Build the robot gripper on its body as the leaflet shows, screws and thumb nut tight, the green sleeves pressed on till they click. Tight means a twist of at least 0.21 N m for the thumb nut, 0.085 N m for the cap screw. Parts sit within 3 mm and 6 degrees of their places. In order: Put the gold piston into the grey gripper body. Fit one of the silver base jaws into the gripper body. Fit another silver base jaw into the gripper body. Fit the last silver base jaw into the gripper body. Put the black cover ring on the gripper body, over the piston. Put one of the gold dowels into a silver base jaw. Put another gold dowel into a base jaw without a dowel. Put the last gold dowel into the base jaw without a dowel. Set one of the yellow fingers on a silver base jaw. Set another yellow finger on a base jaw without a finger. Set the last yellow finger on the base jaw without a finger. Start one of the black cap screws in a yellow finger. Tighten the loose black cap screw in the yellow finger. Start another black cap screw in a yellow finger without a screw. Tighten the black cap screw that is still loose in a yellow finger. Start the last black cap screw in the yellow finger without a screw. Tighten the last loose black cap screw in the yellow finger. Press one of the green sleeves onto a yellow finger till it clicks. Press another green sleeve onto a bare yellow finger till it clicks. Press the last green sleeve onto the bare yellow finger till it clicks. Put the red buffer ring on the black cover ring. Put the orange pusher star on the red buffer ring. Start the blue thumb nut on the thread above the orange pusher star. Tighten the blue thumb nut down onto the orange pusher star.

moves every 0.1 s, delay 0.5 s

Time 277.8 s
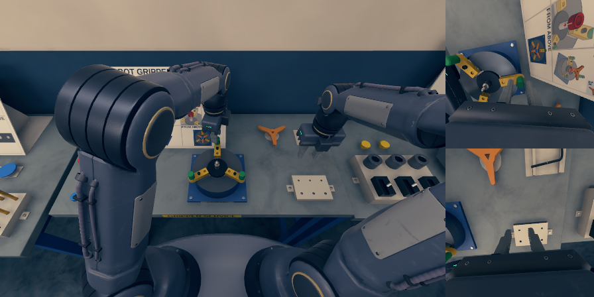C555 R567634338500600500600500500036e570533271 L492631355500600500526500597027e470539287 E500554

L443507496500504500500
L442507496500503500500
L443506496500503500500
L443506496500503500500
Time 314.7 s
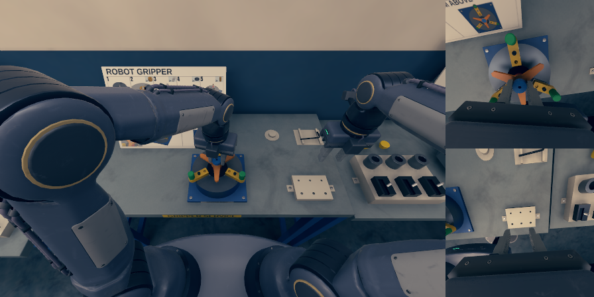C555 R574619325500600500600500501040e580534251 L494635333500600501594500465029e459533276 E500554

L498499497500558501500e491502506
L498499497500557501500
L498499497500557501500
L498499498500558500500
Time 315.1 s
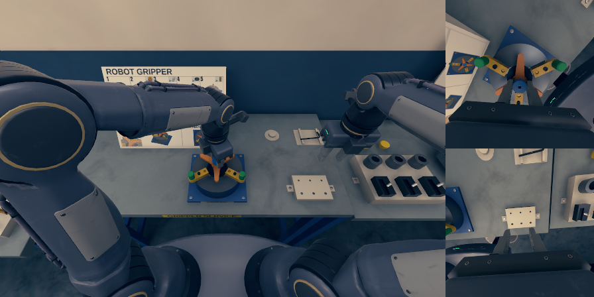C555 R574619325500600500600500501040e580534251 L494635333500600500537500407029e453533280 E500554

L499499498500558500500
L499498498500558500500
L499498498500557500500
L499498498500553500510
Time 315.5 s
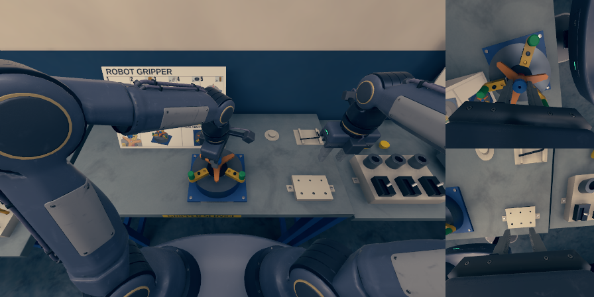C555 R574619325500600500600500501040e580534251 L494635332500600500457500410029e448534284 E500554

L499498498500533500507
L499498498500513500500
hold
hold
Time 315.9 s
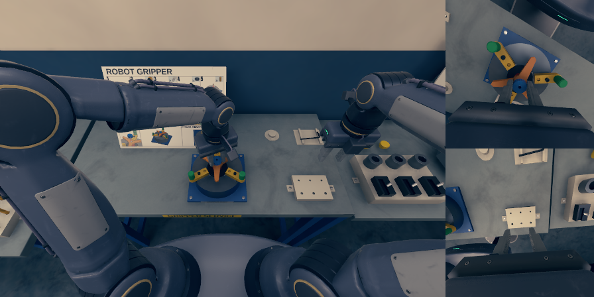C555 R574619326500600500600500501040e580534251 L494635332500600500404500472029e444536287 E500554

hold
L499500500500496500500
L499500500500477500500e507497496
L500499499500456500500
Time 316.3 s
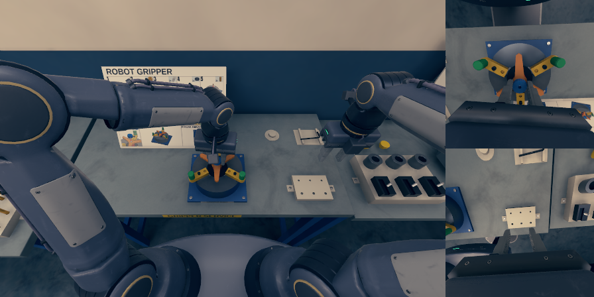C555 R574619325500600500600500501040e580534251 L494635332500600500401500512033e441537289 E500554

L500499499500445500500
L499499499500443500500
L499499499500443500500
L500499499500444500500
